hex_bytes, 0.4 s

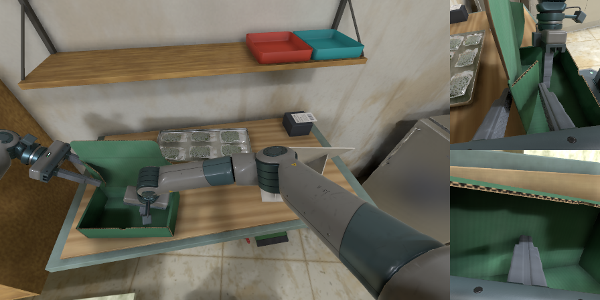R -300 693 346, -38 92 11, -93 -38 -6, 0. L -424 551 408, 83 56 -1, 1 -2 -100, 47. Base. Head 0 46. Camera 1541, 0 72 69, 100 0 0

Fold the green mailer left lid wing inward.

800800800800800800FF78137D78137F27F67F4A90800800800800800
